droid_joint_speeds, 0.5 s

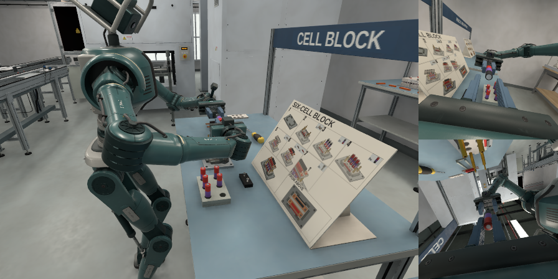R joints 43 76 -63 103 -7 64 -107, 387 -204 205, 0 100 0, -100 0 0, 17. L joints 40 24 -58 107 -72 30 -57, 388 -125 205, 0 -100 0, -100 0 0, 34. Torso joints 435. Base. Camera 208 -950 484, 16 89 -42, 98 -18 -1

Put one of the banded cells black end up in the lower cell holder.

[0.00, 0.00, 0.00, 0.00, 0.00, 0.00, 0.00, 1.00, 0.07, -0.14, -0.11, -0.08, -0.12, -0.09, 0.10, 0.69, 0.000, 0.000, 0.000, 0.000]
